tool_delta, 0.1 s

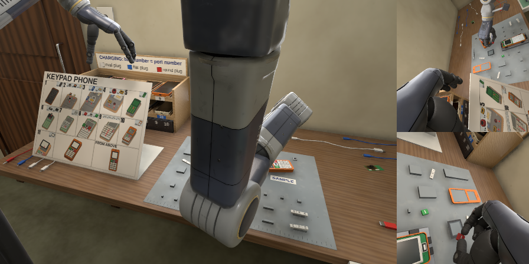R 143 419 561, 1 100 1, -51 0 86, 2, tips 18 34 106, 18 57 108, 6 45 64, -10 41 58, -22 41 52. L -253 142 674, 0 100 0, -99 0 -14, 96, tips 15 12 123, 21 -106 124, 4 -106 125, -13 -107 122, -28 -104 102. Base. Camera 1294, 0 49 87, 100 -1 0

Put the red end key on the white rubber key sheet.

R530469499500501469498t501505498i501496498m500500500r500500500l501500501 L500500500500500500500 B500500500
